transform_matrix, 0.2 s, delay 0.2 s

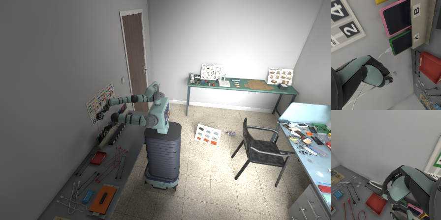R 540 280 1193, -21 69 -70, 98 19 -11, 0, tips 14 34 90, 16 45 91, 5 38 54. L 551 255 996, -2 92 -40, -100 -3 0, 2, tips 13 -32 104, 16 -47 105, 4 -47 105. Base. Camera -353 1381 2147, 18 -81 -55, -98 -21 -1
right matrix: -0.057 0.976 -0.209 0.540 0.702 0.188 0.687 0.280 0.710 -0.108 -0.696 1.193; gripper: 0.000; thumb: 0.014 0.034 0.090; index: 0.016 0.045 0.091; middle: 0.005 0.038 0.054
left matrix: 0.015 -1.000 -0.022 0.551 -0.397 -0.026 0.917 0.255 -0.918 -0.005 -0.397 0.996; gripper: 0.002; thumb: 0.013 -0.032 0.104; index: 0.016 -0.047 0.105; middle: 0.004 -0.047 0.105
base: 0.000 0.000 0.000

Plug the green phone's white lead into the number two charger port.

right matrix: -0.057 0.976 -0.209 0.545 0.702 0.188 0.687 0.239 0.710 -0.108 -0.696 1.179; thumb: 0.015 0.039 0.089; index: 0.017 0.042 0.090
left matrix: 0.008 -1.000 -0.008 0.552 -0.389 -0.010 0.921 0.212 -0.921 -0.004 -0.389 0.987; gripper: 0.000; thumb: 0.015 -0.055 0.094; index: 0.017 -0.031 0.098; middle: 0.004 -0.038 0.101
